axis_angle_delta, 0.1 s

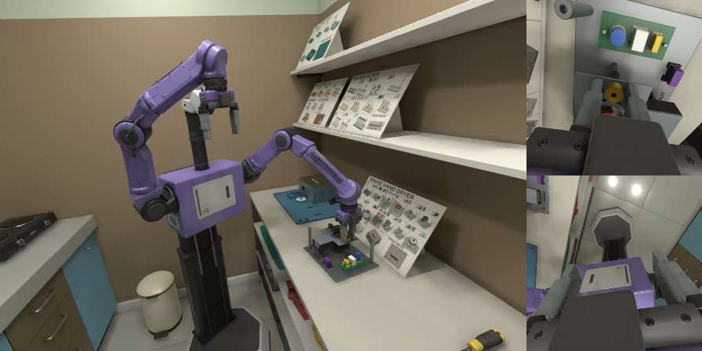R 351 -74 598, 0 0 -100, 0 -100 0, 94. L 563 341 109, 0 0 -100, -39 -92 0, 31. Base. Camera 975 -497 682, -70 65 -30, 70 71 -8

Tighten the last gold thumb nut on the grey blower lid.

right position: 0.0 0.0 0.0; rotation: 0.75 -0.63 0.18 0.1
left position: 0.0 0.0 0.0; rotation: 0.00 0.01 1.00 37.5
base: 0.0 0.0 0.0
